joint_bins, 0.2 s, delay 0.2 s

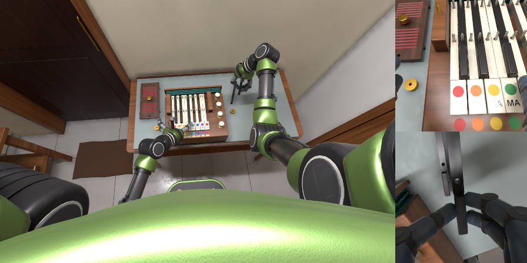R joints 11 24 78 35 -95 103, 616 -270 153, -3 -8 -100, -32 -94 8, 6, tips 0 -12 143, 12 11 146, -12 11 146. L joints -20 -27 119 35 -45 70, 440 78 149, 76 0 -65, -9 -99 -11, 126, tips 0 75 146, 12 -74 146, -12 -74 146. Torso joints 718. Base. Camera 89 -5 918, 36 -3 -93, -8 -100 0

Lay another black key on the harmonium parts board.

130 134 99 130 146 114 0 128 128 128 128 128 128 128 128 128 128 128 128 128 128 128 255 128 128 128 128 128 128 128 128 128 128 128 128 128
